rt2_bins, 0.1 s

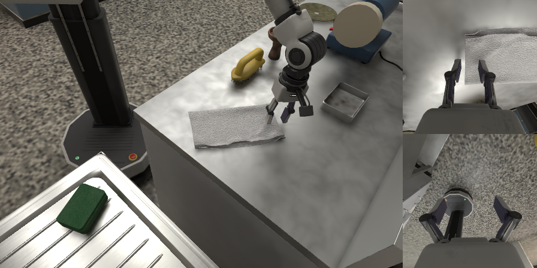R 680 -247 99, 0 0 -100, 0 -100 0, 96. L 500 720 29, 0 -4 -100, 10 -99 4, 37. Camera 992 463 566, -63 5 -78, 4 100 3

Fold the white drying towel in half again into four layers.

0 128 128 128 128 128 128 0 128 128 125 128 128 128 156
